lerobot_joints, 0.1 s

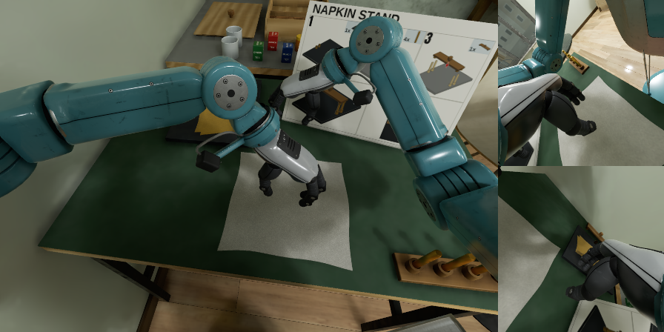R joints 56 29 -19 93 63 -91 -36, 583 -208 103, 11 -1 -99, 45 89 4, 49, tips 15 15 125, 21 79 126, 4 79 125. L joints 97 4 -89 90 105 -60 -35, 382 -129 103, 0 0 -100, 44 90 1, 49, tips 15 -15 124, 21 -79 125, 4 -79 125. Torso joints 225. Base. Head -12 52. Camera 177 -16 472, 61 -13 -79, -21 -98 0
{"right_j1.pos": 56.0, "right_j2.pos": 28.7, "right_j3.pos": -18.8, "right_j4.pos": 92.8, "right_j5.pos": 63.3, "right_j6.pos": -90.9, "right_j7.pos": -36.0, "right_grip.pos": 51, "right_thumb_x.pos": 14.8, "right_thumb_y.pos": 15.3, "right_thumb_z.pos": 124.6, "right_index_x.pos": 21.1, "right_index_y.pos": 79.0, "right_index_z.pos": 125.7, "right_middle_x.pos": 3.9, "right_middle_y.pos": 78.8, "right_middle_z.pos": 125.3, "left_j1.pos": 96.7, "left_j2.pos": 4.0, "left_j3.pos": -88.8, "left_j4.pos": 90.2, "left_j5.pos": 105.3, "left_j6.pos": -59.6, "left_j7.pos": -35.4, "left_grip.pos": 51, "left_thumb_x.pos": 14.7, "left_thumb_y.pos": -14.6, "left_thumb_z.pos": 124.2, "left_index_x.pos": 21.1, "left_index_y.pos": -78.6, "left_index_z.pos": 125.4, "left_middle_x.pos": 3.8, "left_middle_y.pos": -78.7, "left_middle_z.pos": 125.3, "t1.pos": 224.9, "forward.pos": 0.0, "left.pos": 0.0, "turn_left.pos": 0.0, "pan.pos": -12.2, "tilt.pos": 51.7}

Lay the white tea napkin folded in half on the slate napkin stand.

{"right_j1.pos": 54.0, "right_j2.pos": 29.6, "right_j3.pos": -18.4, "right_j4.pos": 95.9, "right_j5.pos": 68.5, "right_j6.pos": -95.6, "right_j7.pos": -36.4, "right_grip.pos": 51, "right_thumb_x.pos": 14.9, "right_thumb_y.pos": 15.7, "right_thumb_z.pos": 124.1, "right_index_x.pos": 21.0, "right_index_y.pos": 79.2, "right_index_z.pos": 125.7, "right_middle_x.pos": 4.0, "right_middle_y.pos": 78.9, "right_middle_z.pos": 125.3, "left_j1.pos": 98.3, "left_j2.pos": 6.0, "left_j3.pos": -92.9, "left_j4.pos": 101.0, "left_j5.pos": 99.6, "left_j6.pos": -52.4, "left_j7.pos": -22.6, "left_grip.pos": 51, "left_thumb_x.pos": 14.9, "left_thumb_y.pos": -14.3, "left_thumb_z.pos": 124.2, "left_index_x.pos": 21.0, "left_index_y.pos": -78.8, "left_index_z.pos": 125.4, "left_middle_x.pos": 3.9, "left_middle_y.pos": -78.8, "left_middle_z.pos": 125.3, "t1.pos": 224.2, "forward.pos": 0.2, "left.pos": -0.1, "turn_left.pos": 0.0, "pan.pos": -12.2, "tilt.pos": 51.7}
